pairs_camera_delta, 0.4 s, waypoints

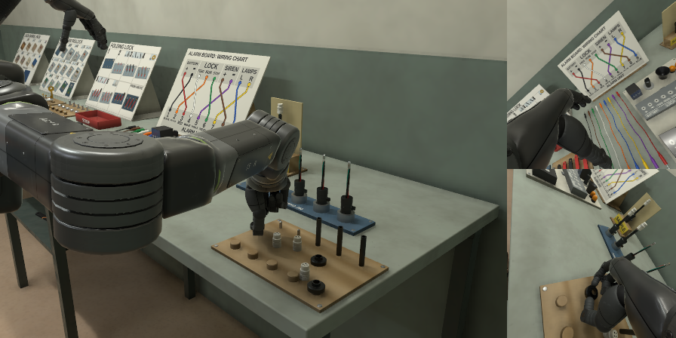R 8 108 836, 0 95 32, 1 -32 95, 12, tips 17 28 106, 18 65 108, 6 45 64, -10 43 57, -22 42 52. L -467 -338 1280, 0 95 32, -74 22 -64, 96, tips 15 12 123, 21 -106 124, 4 -106 125, -13 -107 122, -28 -104 102. Base. Camera 1197, 0 -95 -32

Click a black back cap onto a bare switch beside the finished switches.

R: position x=-17 y=+4 z=-13 grip=-12 thumb thumb_x=+0 thumb_y=+1 thumb_z=-1 index index_x=+1 index_y=-5 index_z=-2 middle middle_x=+0 middle_y=+0 middle_z=+0 ring ring_x=+0 ring_y=+0 ring_z=+0 little little_x=+0 little_y=+0 little_z=+0 | L: position x=+0 y=+0 z=+0 | base forward=+0 left=+0 turn_left=+0.0
